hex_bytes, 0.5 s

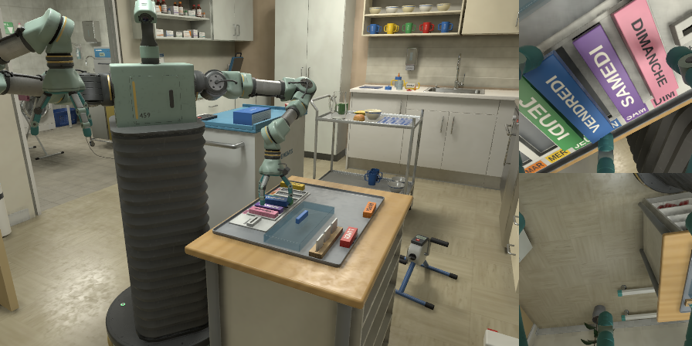R -488 192 967, 0 100 0, 93 0 37, 142, tips 0 -82 147, 71 41 147, -71 41 147. L 41 528 1302, -3 98 -19, -48 -18 -86, 117, tips 0 66 147, 58 -33 146, -58 -33 146. Base. Camera 584, 0 31 95, 100 0 0

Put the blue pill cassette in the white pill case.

8008008008008008000008008008008008008008008008007D282E84680080080047B8008008007F280980380F801800800800800
